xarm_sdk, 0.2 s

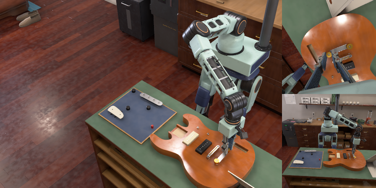R 516 311 924, -1 0 -100, 99 -15 -1, 21. Base. Camera 1391 715 2097, -51 -54 -67, -68 73 -7
arm.set_servo_cartesian([516.1, 311.3, 923.9, -179.3, 0.1, 81.3])
arm.set_gripper_position(127)
base.move(0.0, 0.0, 0.0)

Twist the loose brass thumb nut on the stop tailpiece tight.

arm.set_servo_cartesian([517.1, 311.3, 924.1, -179.6, 0.2, 84.3])
arm.set_gripper_position(68)
base.move(-0.1, -0.1, 0.0)
